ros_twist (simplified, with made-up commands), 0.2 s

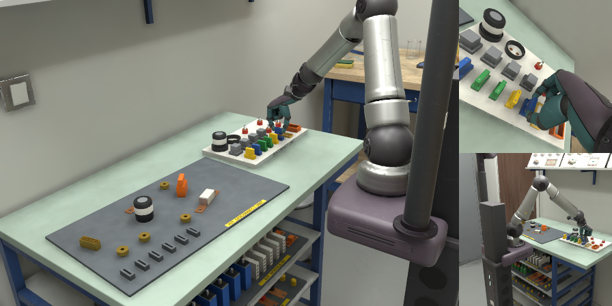R 521 -246 61, 0 0 -100, 100 0 0, 14, tips 15 26 124, 16 65 125, 6 45 63, -10 43 56, -22 42 50. Base. Camera -256 1037 654, 56 -72 -41, -80 -60 -4

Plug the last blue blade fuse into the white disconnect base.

twist: {linear: {x: 0.000, y: 0.000, z: 0.000}, angular: {x: 0.00, y: 0.00, z: 0.00}}
gripper: {position: 0.000}
thumb: {thumb_x: 0.000, thumb_y: 0.000, thumb_z: 0.000}
index: {index_x: 0.000, index_y: 0.000, index_z: 0.000}
middle: {middle_x: 0.000, middle_y: 0.000, middle_z: 0.000}
ring: {ring_x: 0.000, ring_y: 0.000, ring_z: 0.000}
little: {little_x: 0.000, little_y: 0.000, little_z: 0.000}
cmd_vel: {linear: {x: 0.000, y: 0.000}, angular: {z: 0.00}}
